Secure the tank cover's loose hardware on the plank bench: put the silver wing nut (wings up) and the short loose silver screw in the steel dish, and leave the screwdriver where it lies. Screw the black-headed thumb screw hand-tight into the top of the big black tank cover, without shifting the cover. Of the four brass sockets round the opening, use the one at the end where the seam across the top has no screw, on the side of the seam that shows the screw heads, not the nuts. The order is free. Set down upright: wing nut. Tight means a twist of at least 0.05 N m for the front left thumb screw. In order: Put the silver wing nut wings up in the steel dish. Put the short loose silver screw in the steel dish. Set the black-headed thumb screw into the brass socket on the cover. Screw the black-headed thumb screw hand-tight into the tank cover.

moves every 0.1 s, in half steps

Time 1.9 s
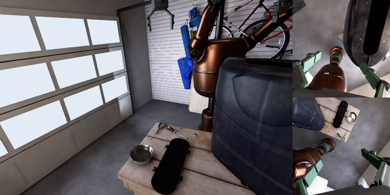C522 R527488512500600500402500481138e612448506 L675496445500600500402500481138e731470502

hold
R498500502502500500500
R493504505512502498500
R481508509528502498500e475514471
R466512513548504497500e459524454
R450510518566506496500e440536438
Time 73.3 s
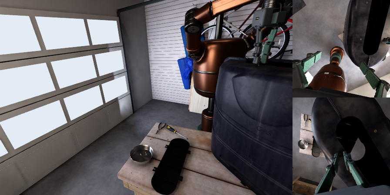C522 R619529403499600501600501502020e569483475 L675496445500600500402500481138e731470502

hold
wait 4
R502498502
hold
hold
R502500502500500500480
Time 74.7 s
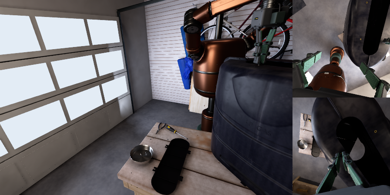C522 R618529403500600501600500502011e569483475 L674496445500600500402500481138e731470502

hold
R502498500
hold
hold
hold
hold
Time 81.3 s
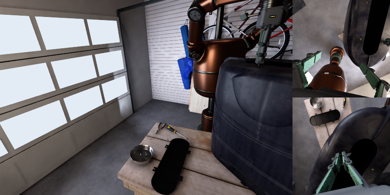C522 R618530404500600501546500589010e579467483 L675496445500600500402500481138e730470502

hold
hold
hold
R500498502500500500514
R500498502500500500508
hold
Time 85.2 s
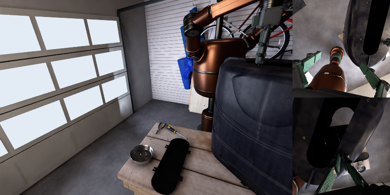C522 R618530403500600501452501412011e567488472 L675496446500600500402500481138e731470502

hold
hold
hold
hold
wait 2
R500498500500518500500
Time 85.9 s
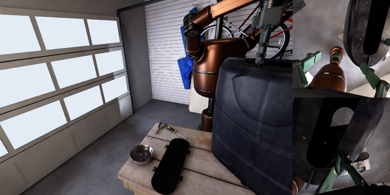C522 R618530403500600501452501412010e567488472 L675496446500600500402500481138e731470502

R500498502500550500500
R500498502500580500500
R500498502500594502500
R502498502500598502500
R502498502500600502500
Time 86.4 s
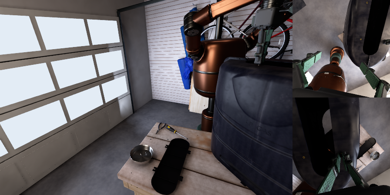C522 R618530403499600501411500455010e568487473 L675496445500600500402500481138e731470502

R500498502498600500500
R500498502498600500500
R500498502500600500500
R500498500500600500500
R502498500500600500500
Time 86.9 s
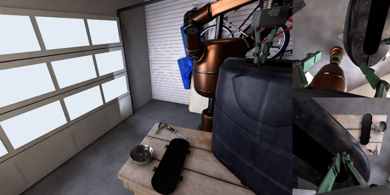C522 R618530403500600501404500528010e568485474 L675496445500600500402500481138e730470502

R502498500498600502500
R500498500500600502500
R500498502500600502500
R500498502500600500500
R500498502498600500500
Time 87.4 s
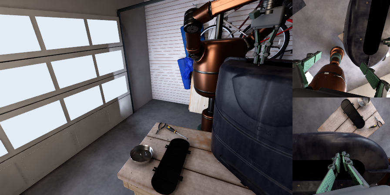C522 R618530404500600501448500586010e568483475 L675496445500600500402500481138e731470502

R500498502498600500500
R500498500500602502500
R500498500500602502500
R500498500500600502500
R500498502500600502500
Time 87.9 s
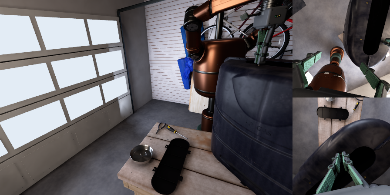C522 R618530404500600500521500598010e569480476 L675496446500600500402500481138e731470502

R500498502500582500500
R500498502500550500500
R500498502500522500500
hold
hold
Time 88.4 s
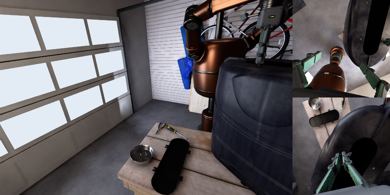C522 R618530404500600500549500587010e570479477 L675496445500600500402500481138e730470502

hold
R500500502500500500514
R500500502500500500508
hold
hold
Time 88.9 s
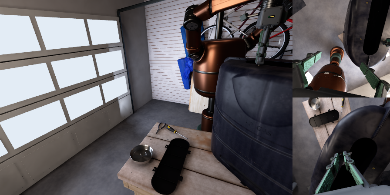C522 R618530404500600500549500587019e570479477 L675496445500600500402500481138e730470502

hold
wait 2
R500498502500476500500
R500498500500432500500
R500498500500394500500
R500500500500372500500
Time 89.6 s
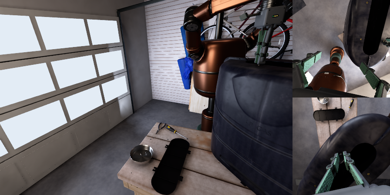C522 R618530404500600500519500598019e569481476 L675496446500600500402500481138e731470502

R500500500502366500500
R500500500502364500500
R500500502502364498500
R500500502500362498500
R498500502500362498500
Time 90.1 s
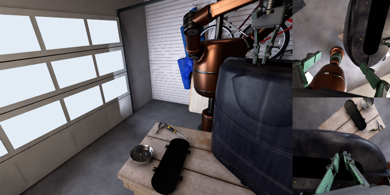C522 R618530403500600501427500568019e567487473 L675496445500600500402500481138e731470502

R498500500500362500500
R500500500502364500500
R502500500502364500500
R502498502500364500500
R500500502500364500500
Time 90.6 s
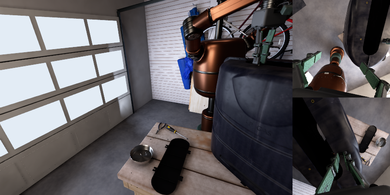C522 R618530403500600501404501473019e567493470 L675496445500600500402500481138e731470502

R500500502500364500500
R500500502502374500500
R500498502500412500500
hold
hold
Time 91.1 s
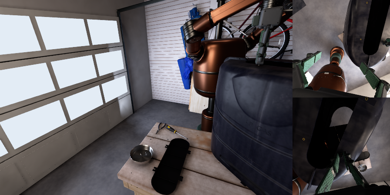C522 R618530403500600501451501413019e567496468 L675496445500600500402500481138e731470502

R500500500
hold
R500500500
hold
hold
hold
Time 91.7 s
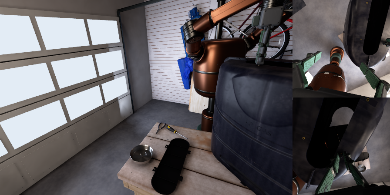C522 R618530403499600501451501413019e567496468 L675496445500600500402500481138e731470502

R500498502500500500481
hold
hold
hold
hold
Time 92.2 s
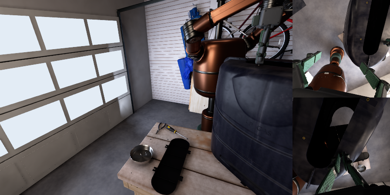C522 R618530403499600501451501413011e567496468 L675496445500600500402500481138e731470502

hold
hold
hold
hold
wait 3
R500500500500508500500
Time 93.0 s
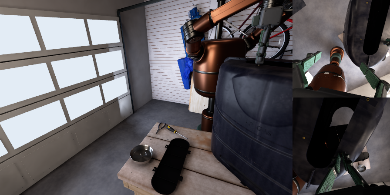C522 R618530403499600501451501413010e567496468 L675496445500600500402500481138e731470502

R500500500500536500500
R500500500500568500500
R500500502500590500500
R500500502500598500500
R500500500500586502500
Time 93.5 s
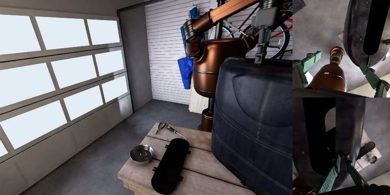C522 R618530403500600501417501444010e567496469 L675496446500600500402500481138e731470502

R502500500500564502500
R502500500500546502500
R500500500498536500500
R500500500500494500500
hold
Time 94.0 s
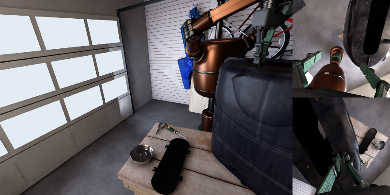C522 R618530403500600501403500475010e567495469 L675496446500600500402500481138e731470502

hold
hold
hold
R500500500500500500514
R500500500500500500508
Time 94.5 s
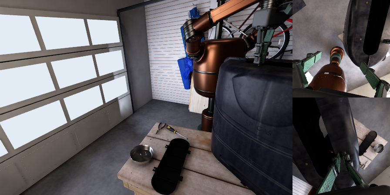C522 R618530403500600502406501467012e567495469 L675496446500600500402500481138e731470502

hold
hold
hold
R500498502500492500500
R500498502500458500500
R500500502500422500500
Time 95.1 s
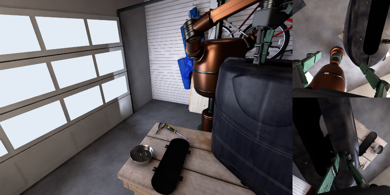C522 R618530403500600502408501461019e567496469 L675496446500600500402500481138e731470502

R500500502500396500500
R502500500500394500500
R502500500500426500500
R502500502500462500500
hold
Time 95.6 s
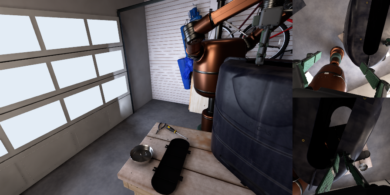C522 R618530403499600502448501415019e568498467 L675496445500600500402500481138e731470502

hold
hold
R500498500500500500481
hold
hold
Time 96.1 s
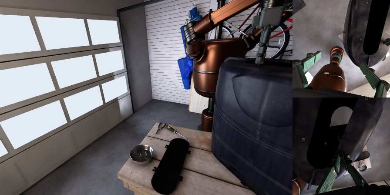C522 R618530403499600502449501414012e568498467 L675496445500600500402500481138e731470502

hold
hold
hold
hold
hold
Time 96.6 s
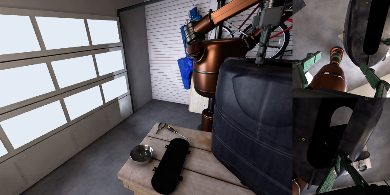C522 R618530403499600502449501414010e568498467 L675496445500600500402500481138e731470502

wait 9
R500498502500502500500
R500498502500510500500
R500498502500518500500
R500498502500526500500
R500498502500528500500
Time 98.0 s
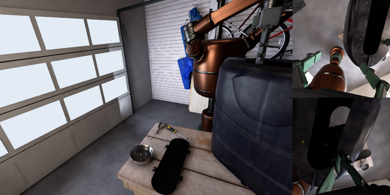C522 R618530403499600502442501419010e567498467 L675496445500600500402500481138e731470502

R500498502500528500500
R500498502500526500500
R500498502500526500500
R500498502500528500500
R500498502500528500500
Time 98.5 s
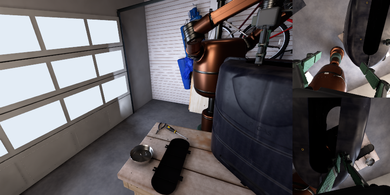C522 R618530403500600502426501432010e567498467 L675496445500600500402500481138e731470502

R500498502500528500500
R500498502500526500500
R500498502500526500500
R502498502500528502500
R502498502500528502500
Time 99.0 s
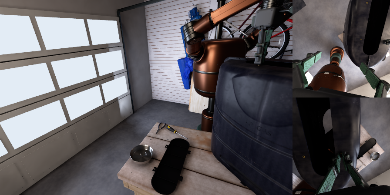C522 R618530403500600502414501449010e567498468 L675496445500600500402500481138e731470502

R500498502500528500500
R500498502500526500500
R500498502500526500500
R500498502500526500500
R500498502500528500500
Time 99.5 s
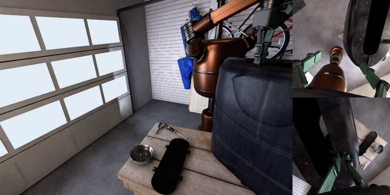C522 R618530403500600502406501467010e567497468 L675496445500600500402500481138e731470502

R500498502500528500500
R500498502500528500500
R500498502500528500500
R500498502500528502500
R500498502500524502500
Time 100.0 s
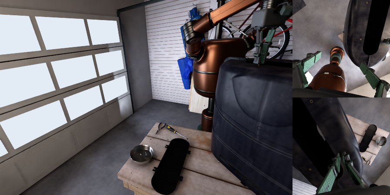C522 R618530403501600502401501487010e567497468 L675496445500600500402500481138e731470502

R502498502500516500500
hold
hold
hold
hold
R500498502500508502500
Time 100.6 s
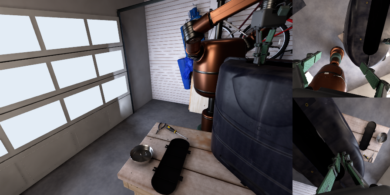C522 R618530403501600502400501494010e567497468 L675496445500600500402500481138e731470502

R500498502500536502500
R500498502500566500500
R500498502498586500500
R500498502498592500500
R500498502500594502500
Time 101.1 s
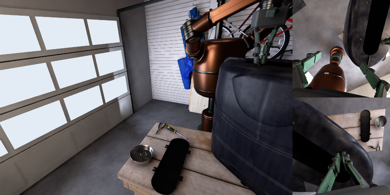C522 R618530403501600501408501538010e566496469 L675496445500600500402500481138e731470502

R500498502500596502500
R500498502500596502500
R500498502500596500500
R500498502500594500500
R500498502500596500500
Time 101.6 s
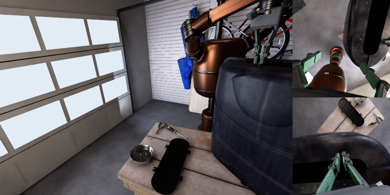C522 R618530404501600500455500589010e566494470 L675496445500600500402500481138e731470502

R502498502500596502500
R502498502500596502500
R500498502500594502500
R500498502500580500500
R500498502500556500500
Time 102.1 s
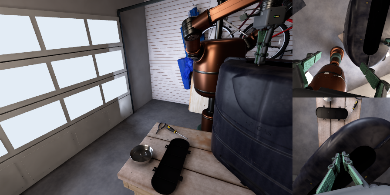C522 R618530404500600500522500597010e566493471 L675496445500600500402500481138e730470502

R500498502500536500500
R500498502500524500500
R500498502500520500500
R500498500500514500500
hold
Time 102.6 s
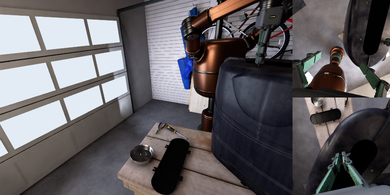C522 R618530404500600500542500591010e566492471 L675496445500600500402500481138e731470502

hold
hold
R500500500500500500515
R500500500500500500508
hold
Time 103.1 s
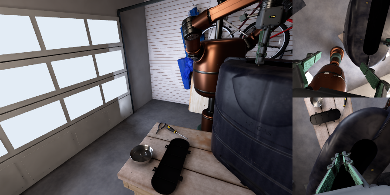C522 R618530403500600500543500590017e566492471 L675496445500600500402500481138e731470502

R500500502
hold
hold
hold
R500498502500482500500
R500498500500442500500
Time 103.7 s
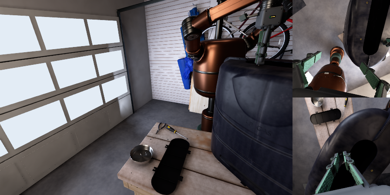C522 R618530404500600500538500593018e566492471 L675496445500600500402500481138e731470502

R500500500500400500500
R502500502500374500500
R502500502502366500500
R502500502502364500500
R500500502502364500500
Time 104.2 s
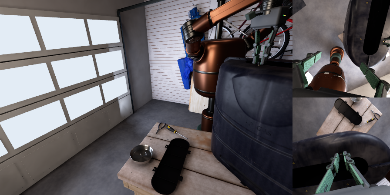C522 R618530404500600501449499586018e566496469 L675496445500600500402500481138e731470502

R500500500500364498500
R498500500500364498500
R500500500502364500500
R500500502502362500500
R502500502500362500500
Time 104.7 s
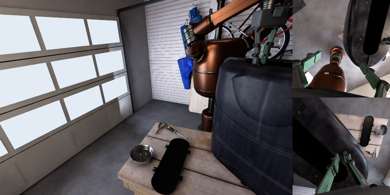C522 R618530403500600502400500501018e567500466 L675496445500600500402500481138e731470502

R500498502500362500500
R500498502500364500500
R500498502500364500500
R500498500500368500500
R500500500500404500500
